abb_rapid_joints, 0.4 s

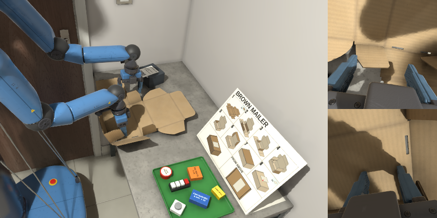R joints -25 10 76 -2 -80 24, 475 -44 816, 10 0 -99, 2 -100 0, 55. L joints -8 24 67 0 -94 -81, 563 146 884, -5 1 -100, -100 -2 5, 94. Torso joints 788. Base. Camera 282 -887 1726, 32 68 -66, 93 -35 9
T_ROB_R: MoveAbsJ [-24.6,9.7,75.7,-2.3,-80.0,24.0], vmax, fine, tool0;
T_ROB_R: g_MoveTo 55.0;
T_ROB_L: MoveAbsJ [-8.1,24.2,67.2,0.1,-94.4,-80.8], vmax, fine, tool0;
T_ROB_L: g_MoveTo 93.6;
Set_torso [787.6];
Set_base [0.0,0.0,0.0];

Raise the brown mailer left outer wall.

T_ROB_R: MoveAbsJ [-24.4,9.6,73.9,-2.1,-78.1,23.7], vmax, fine, tool0;
T_ROB_R: g_MoveTo 56.2;
T_ROB_L: MoveAbsJ [-8.3,22.0,72.2,0.6,-100.0,-80.8], vmax, fine, tool0;
Set_torso [786.7];
Set_base [0.0,0.1,0.0];
